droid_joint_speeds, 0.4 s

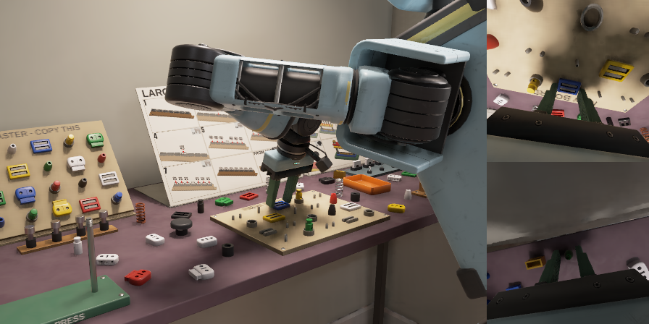R joints 115 93 -96 85 74 -79 97, 363 -721 19, -6 -29 -96, -98 21 0, 30. L joints -50 145 68 131 66 -71 -91, 423 112 30, 29 -6 -95, 21 98 0, 39. Torso joints 356. Base. Camera -251 1017 397, 63 -73 -24, -76 -65 0

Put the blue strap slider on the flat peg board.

[-0.01, 0.00, 0.00, 0.00, 0.00, 0.01, 0.00, 0.73, -0.01, 0.00, -0.01, -0.01, -0.02, 0.01, 0.00, 0.73, 0.001, 0.000, 0.000, 0.000]
